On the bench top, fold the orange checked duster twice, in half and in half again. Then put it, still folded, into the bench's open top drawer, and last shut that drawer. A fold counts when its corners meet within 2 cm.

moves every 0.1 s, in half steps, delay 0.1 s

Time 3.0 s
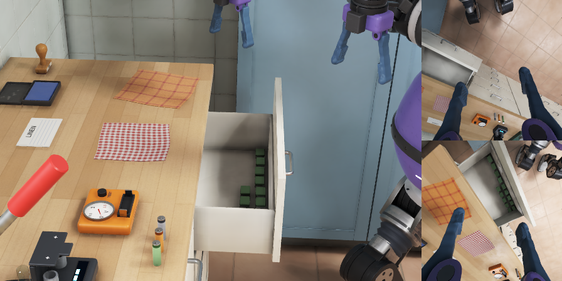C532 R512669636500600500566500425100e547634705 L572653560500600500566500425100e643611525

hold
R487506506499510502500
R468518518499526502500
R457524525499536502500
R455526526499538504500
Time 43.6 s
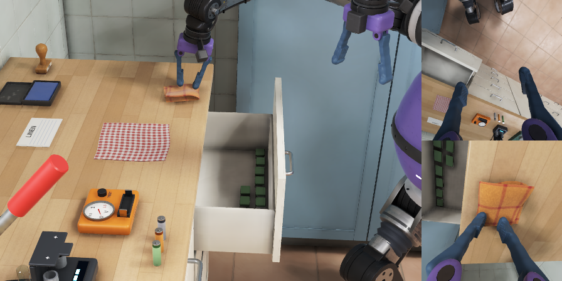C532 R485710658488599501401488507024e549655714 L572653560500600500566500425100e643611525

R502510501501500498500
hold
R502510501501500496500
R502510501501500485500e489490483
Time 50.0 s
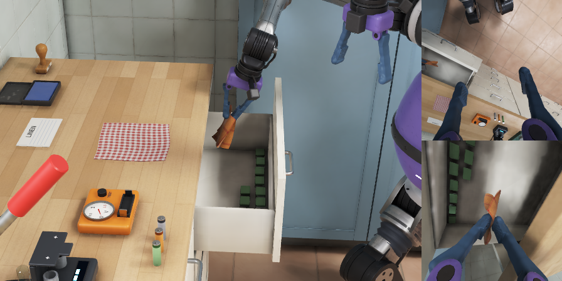C532 R511735649470595503405470507003e553660719 L572653560500600500566500425100e643611525

R497518501
hold
hold
R500500500501500498500
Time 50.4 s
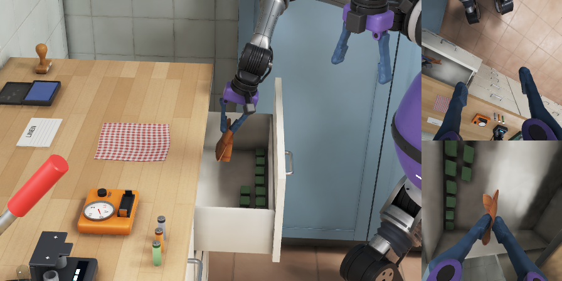C532 R511740649470595502405470507003e553660719 L572653560500600500566500425100e643611525

hold
hold
hold
hold
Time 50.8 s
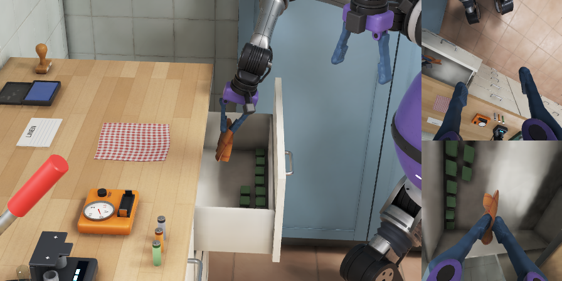C532 R511740649471596502405471507003e553660719 L572653560500600500566500425100e643611525

hold
hold
hold
hold
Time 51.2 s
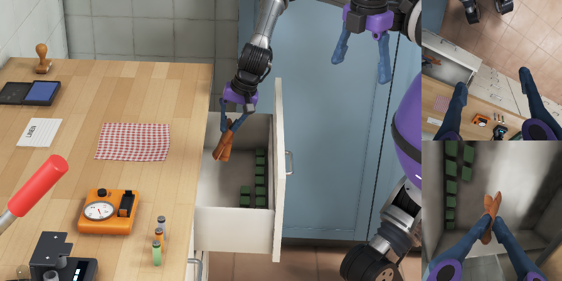C532 R511740649471596502405471507003e553660719 L572653560500600500566500425100e643611525

hold
hold
hold
hold
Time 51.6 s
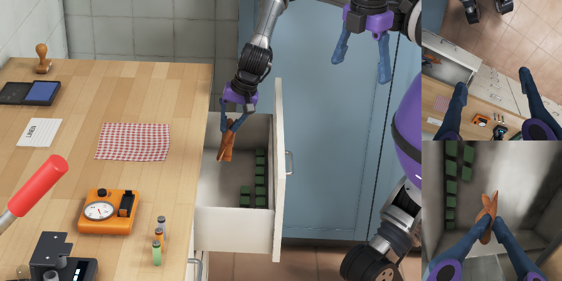C532 R511740649471596502405471507003e553660719 L572653560500600500566500425100e643611525

hold
hold
hold
hold
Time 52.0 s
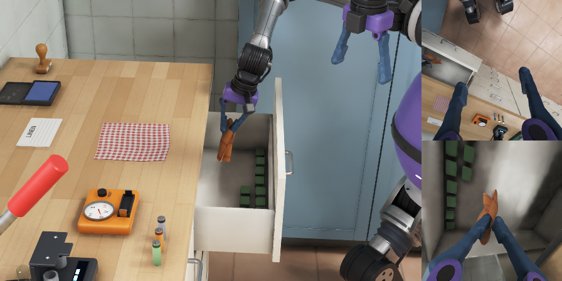C532 R511740649471596502405471507003e553660719 L572653560500600500566500425100e643611525

hold
hold
hold
hold
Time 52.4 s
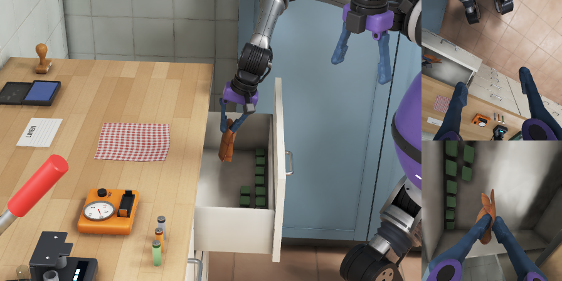C532 R511739649471596502405471507003e553660719 L572653560500600500566500425100e643611525

hold
hold
hold
hold
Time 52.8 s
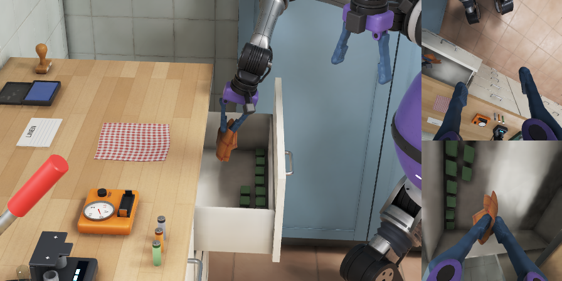C532 R511740649471596502405471507003e553660719 L572653560500600500566500425100e643611525

hold
hold
hold
hold
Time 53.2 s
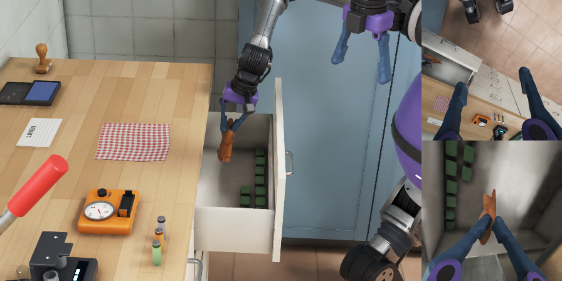C532 R511740649471596502405471507003e553660719 L572653560500600500566500425100e643611525

hold
hold
hold
hold
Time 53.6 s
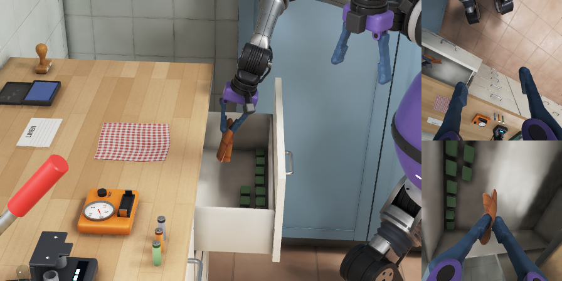C532 R511740649471596502405471507003e553660719 L572653560500600500566500425100e643611525

hold
hold
hold
hold
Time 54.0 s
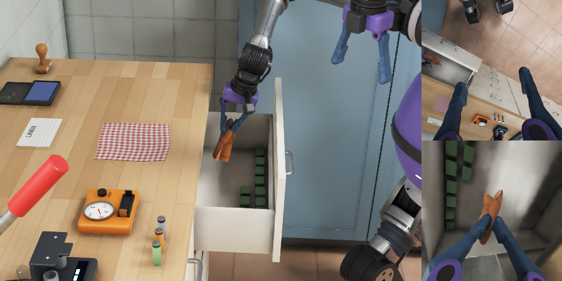C532 R511740649471596502405471507003e553660719 L572653560500600500566500425100e643611525

hold
hold
hold
hold
